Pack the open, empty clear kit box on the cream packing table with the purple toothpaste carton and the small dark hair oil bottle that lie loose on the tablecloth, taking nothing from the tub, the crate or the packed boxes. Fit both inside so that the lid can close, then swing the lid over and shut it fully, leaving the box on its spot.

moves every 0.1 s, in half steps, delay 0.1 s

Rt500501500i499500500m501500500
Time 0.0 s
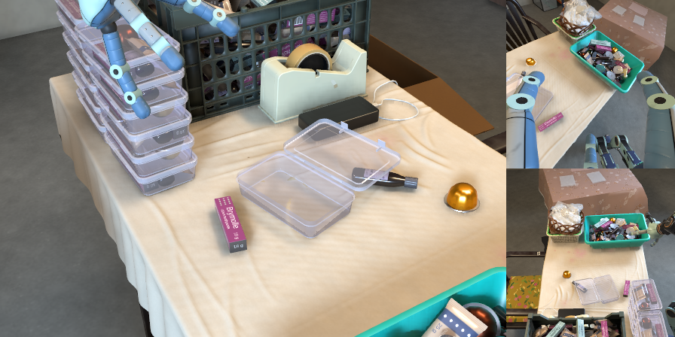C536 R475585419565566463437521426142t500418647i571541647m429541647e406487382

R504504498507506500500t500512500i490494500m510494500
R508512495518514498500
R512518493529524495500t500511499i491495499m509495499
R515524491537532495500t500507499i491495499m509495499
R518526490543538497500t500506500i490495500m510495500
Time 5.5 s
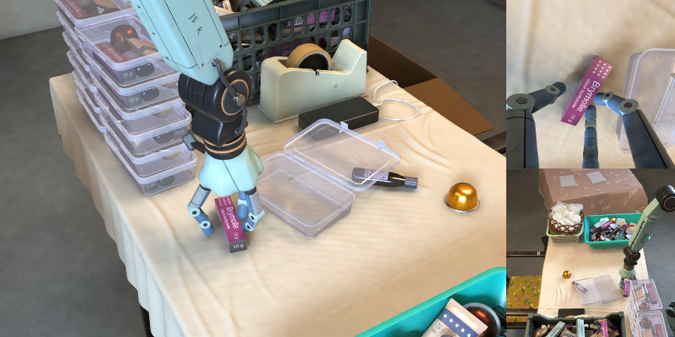C536 R487668449508599511596490526035t500450647i512507647m488507647e453529412

R500500500
hold
Rt500508500
Rt500507501
Rt500507501
Rt500506501
Rt500507500
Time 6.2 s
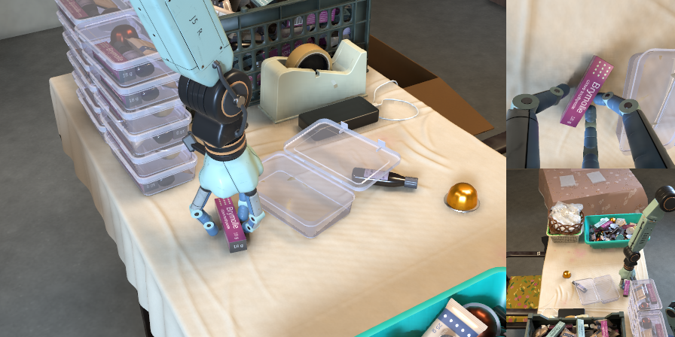C536 R487669449508599511596489526031t500457647i512507647m488507647e453530412

Rt500507500
Rt500508500
Rt500507500
Rt500508499
Rt500510497m499500499
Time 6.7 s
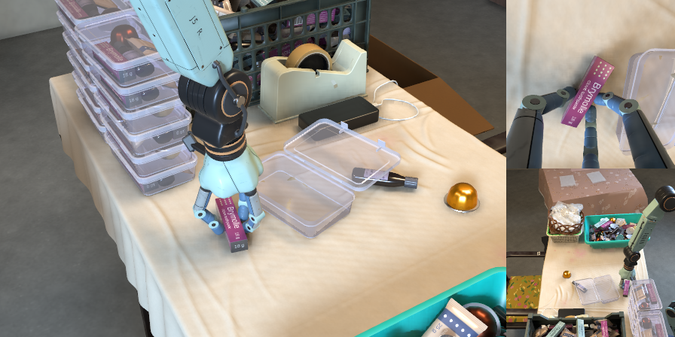C536 R487669449508599511596489526025t500465648i512507647m489507647e453530412

Rt500510497i500499499
Rt500510497i501498499m498497499
Rt500510497i501495499m499495499
R500496500t500510497m500494499
R498478496i499494499m501494500
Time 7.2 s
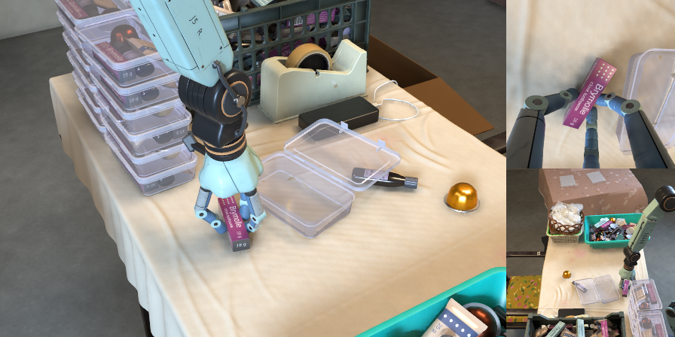C536 R487669449508599511596489526024t500470647i512509647m488509647e453530412

R496458495
R499446497501496498500
R509446501501494498500
R534454514500490496500
R556464527503488492500
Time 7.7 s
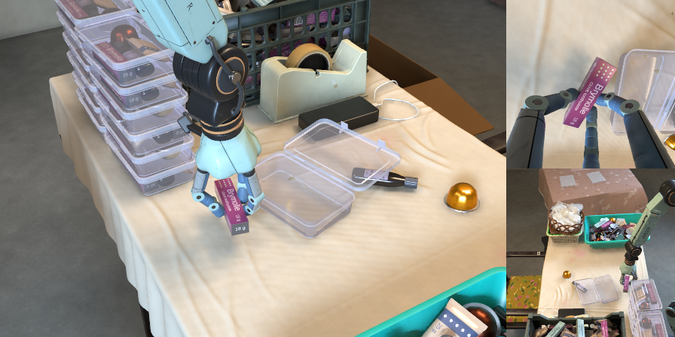C536 R487658449509599512595488528024t500470647i512509647m488509648e449522409

R572472537504488493500
R578478541504488493500
R578482541503488492500
R572488537503488492500
R560494532503490492500
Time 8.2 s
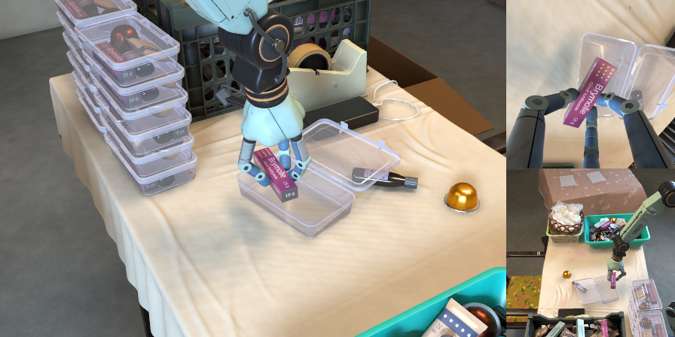C536 R506650458513598516591481538024t500470647i512509647m488509648e452526409

R552500526503492492500
R537512519502492494500
R521522511502492494500
R508516505503494495500
R502504501
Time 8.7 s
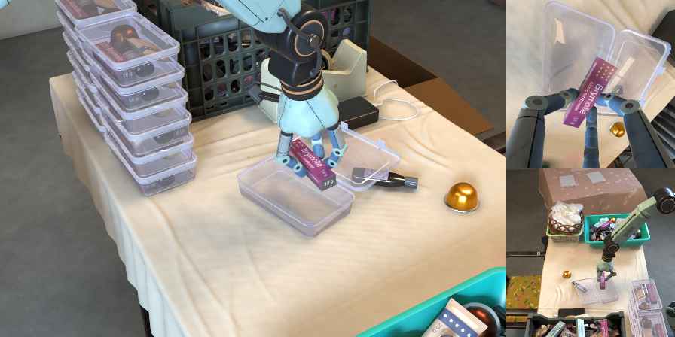C536 R519652464517597519586476545024t500470647i512509647m488509648e456534412

hold
hold
R504520498
R506540494
R505550496
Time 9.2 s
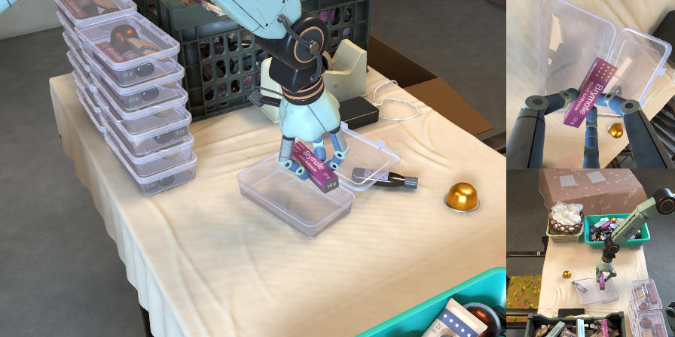C536 R519654464518596520585475546024t500470647i512509647m488509648e457535412

R503546499
R500540500
R498530499
hold
R500504500
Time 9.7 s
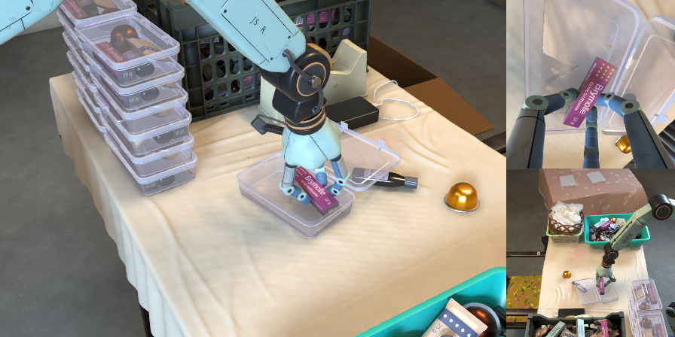C536 R520665464518596520585475546024t500470647i512509647m488509648e460543414

R500500500
hold
Rt500495500i502501500m496499500
Rt500496499m495498500
Rm495497500
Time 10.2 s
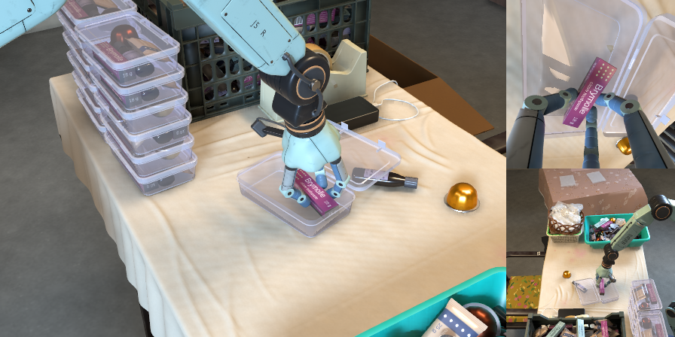C536 R520666464518596520585475546026t500468647i512509647m487508648e460544414

Rt500497499i503501500m496499500
Rt500496499i501501500m499501499
Rt500494500m501502499
Rt500496500i499500500m502502499
Rt500498501i498500501
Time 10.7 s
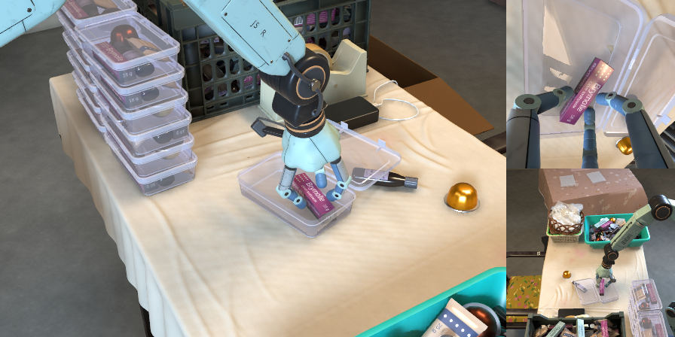C536 R520666464518596520585475546033t500462646i514510647m483508647e460544414

Rt500500501
Ri499500500
Ri500500499
Rt500501500i501499499
Ri502499500
R500496500t500502500i502499500
R500474500498498503500
R502450501498500506500i501500500
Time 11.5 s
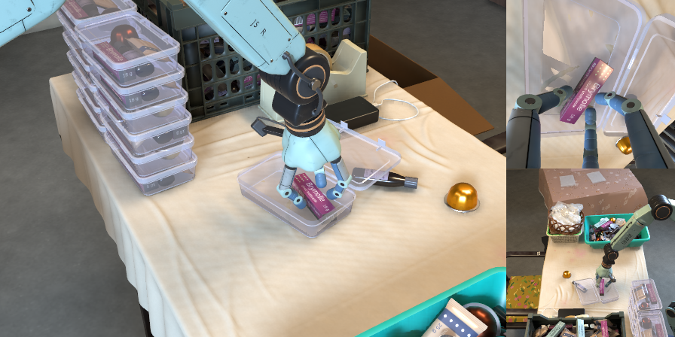C536 R520665464518596520585475546032t500462647i514509647m485509647e460543414

R504446500508508510500i501500500
R508454498518514516500
R524464499530522524500
R544472502541528529500
R563480505550530530500
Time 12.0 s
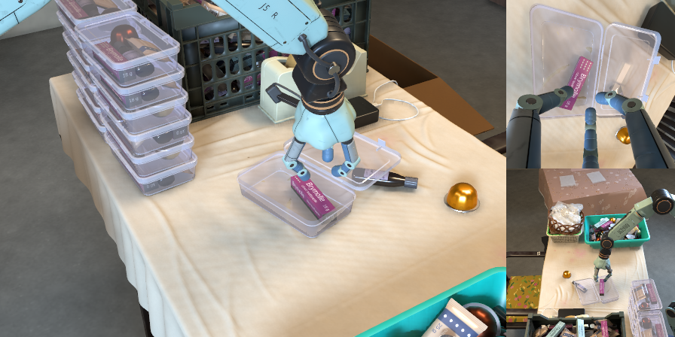C536 R523652464507594533593482532032t500462647i515509647m485509647e461538408

R577490507555530529500
R579496506559528526500
R581500504561528523500
R565508502557526518500
R549516501553522517500
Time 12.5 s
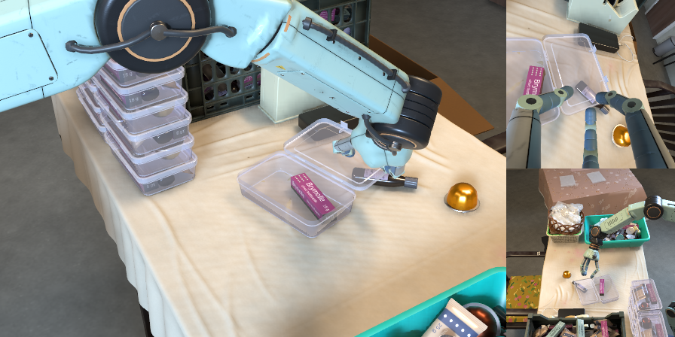C536 R543649467501567574600499500032t500462647i515509647m485509647e472558397

R533520500547518519500
R522524500539514518500
R510524499531510515500
R503522499523506512500
R501512498513502509500
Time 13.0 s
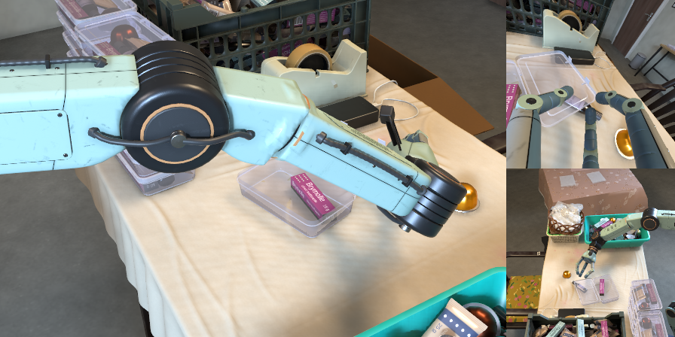C536 R549653468503539592598515490032t500462647i515509647m485509647e476582391

R500506500
hold
hold
R500500500t500491499i506504499
Rt500479500i508504500
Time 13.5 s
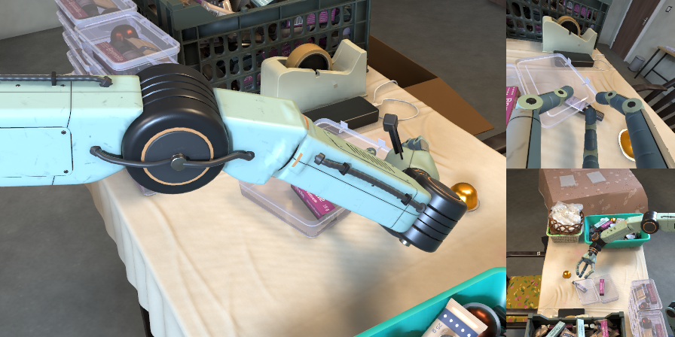C536 R549654468503534594598519490033t500462647i515509647m485509647e475588390

Rt500480500i514508504
Rt500483500i514508504
Rt500488500i514508503
Rt500491500i514508502
Rt500492500i514508501
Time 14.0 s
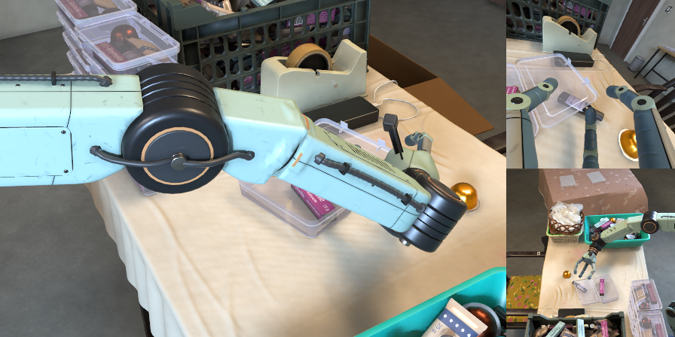C536 R549654468503534594598519490064t500436647i533519650m485509647e475588390

Rt500492499i514508500
Ri515508499
Ri515508498
Ri515508497
Ri514509496
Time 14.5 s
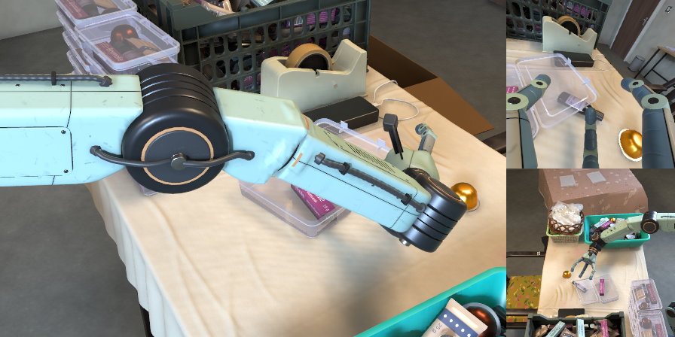C536 R549654468503534594598519490086t500427646i554531650m485509647e475588390

R500504500i511507497
R500520496500502500500
R499538494i504502499
R491538503500502500500
R481528514
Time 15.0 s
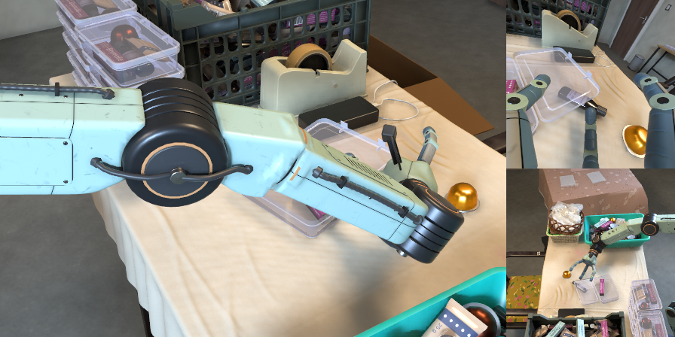C536 R549660467504534594598519489096t500427646i567539647m485509647e475592390

R474512521499500497500
R475500524499498494500
R483484515496492488500
R491476506493486481500
R496474500494482477500
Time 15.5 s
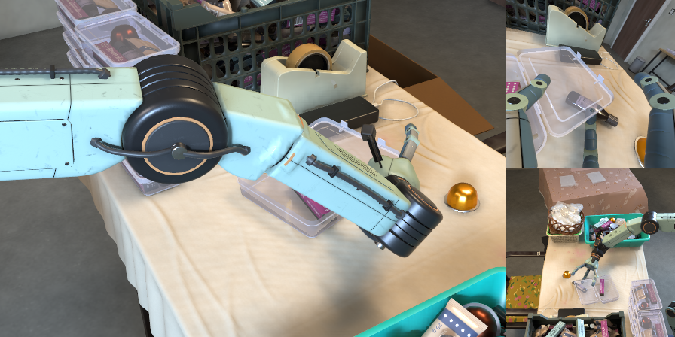C536 R544660472503535594599512492097t500427646i568539647m485509647e475587393

R494474498494478472500
R493474496494478472500
R492476495496478473500
R491478492496476473500
R489478491496476473500
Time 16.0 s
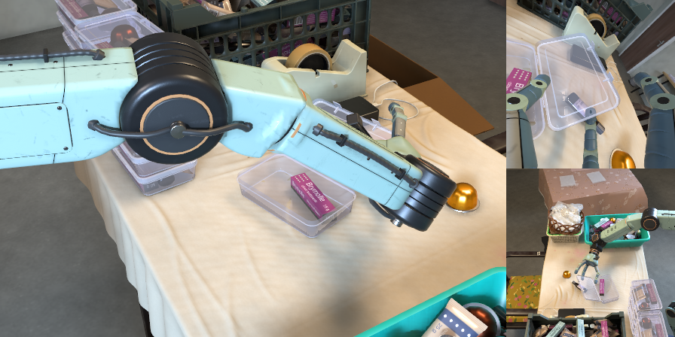C536 R541654471494540591598487512097t500427646i568539647m485509647e475581393

R489480488497476475500
R487482487498476473500
R485484486498476473500
R484484485499476476500
R485486483501476477500
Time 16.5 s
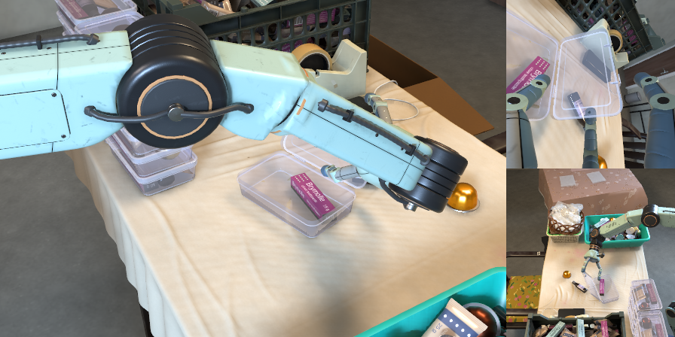C536 R538649467485545588587464534097t500427646i568539647m485509647e476576392

R486490484501476477500
R488492485501478479500
R488494485502480482500
R488496485502482482500
R488496485502482482500
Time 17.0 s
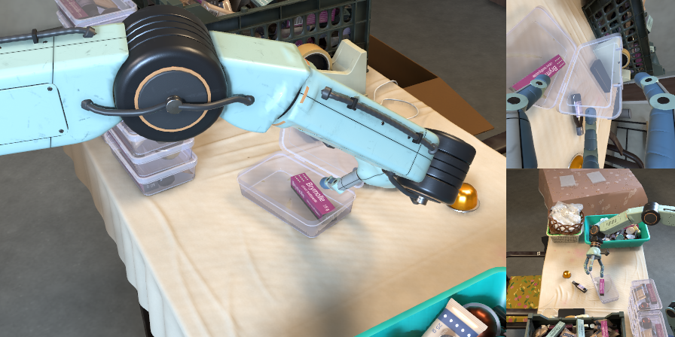C536 R534646463477548585570447549097t500427646i568539647m485509647e476573391

R489496488503484488500
R493498493503490492500
hold
R498500499498498499500
hold
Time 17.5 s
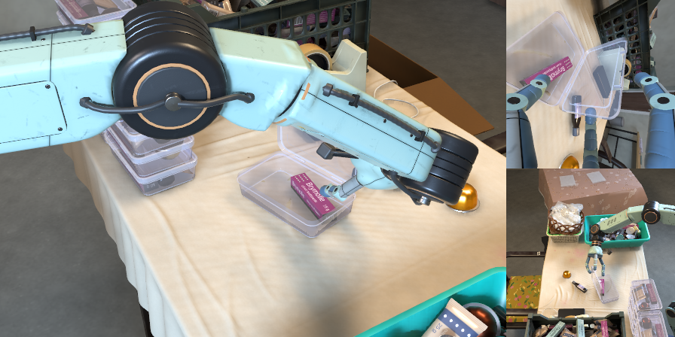C536 R532646461473549583560441554097t500427646i568539647m485509647e476572390

hold
R500500500501498498500
R498500499
R497500498501496498500
R500498496502496497500
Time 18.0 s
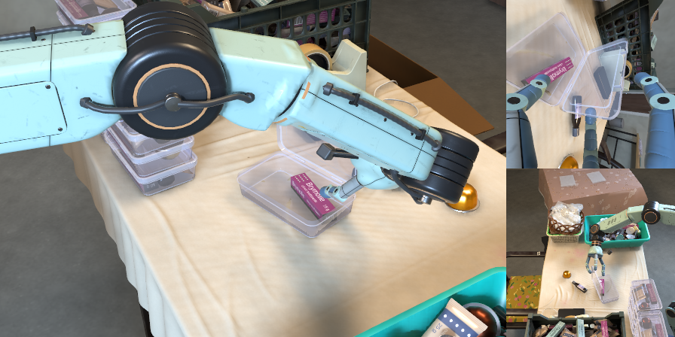C536 R531646460472549583558440555097t500427646i568539647m485509647e476572390

R517494485499498497500
R531488475497502501500
R530482476493508507500
R521476485484514514500
R510470492478520519500
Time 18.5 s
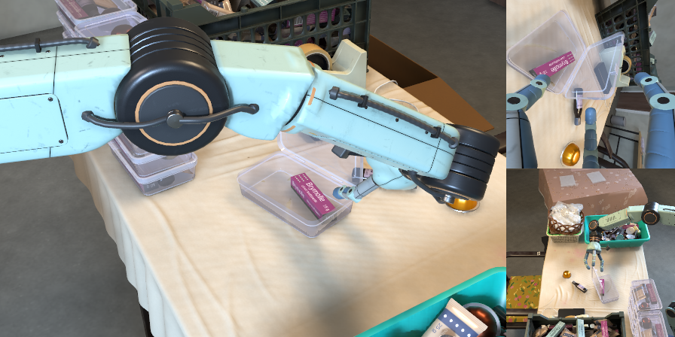C536 R536644456473551582559442556097t500427646i568539647m485509647e476575388

R508464495473526523500
R507460497465534528500
R507458500463540531500
R507460504464546529500
R509464508464548527500
